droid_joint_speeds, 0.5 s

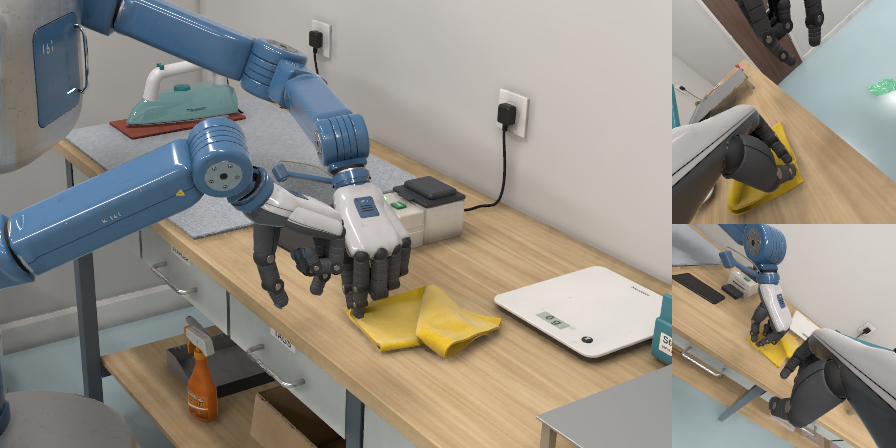R joints 36 54 -17 96 80 -79 -27, 742 -431 139, 3 5 -100, 70 71 6, 22, tips 21 36 177, 22 97 178, 9 62 106, -14 57 94, -31 56 85. L joints 71 4 -80 70 62 -55 13, 797 -245 28, 0 0 -100, -59 81 0, 0, tips 22 -52 177, 23 -76 179, 9 -62 105, -14 -57 94, -30 -55 85. Torso joints 374. Camera 1087 -1848 861, -19 90 -39, 98 21 2

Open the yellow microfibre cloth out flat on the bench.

[0.00, 0.00, 0.00, 0.00, 0.00, 0.00, 0.00, 0.84, 0.000, 0.000, 0.000, 0.000, 0.000, 0.000, 0.000, 0.000, 0.000, 0.000, 0.000, 0.000, 0.000, 0.000, 0.000, 0.01, 0.00, 0.01, 0.01, 0.01, -0.02, 0.00, 1.00, 0.004, -0.054, -0.021, 0.009, 0.052, -0.024, -0.001, 0.000, -0.010, 0.000, 0.001, -0.008, 0.000, 0.000, -0.007, 0.000]
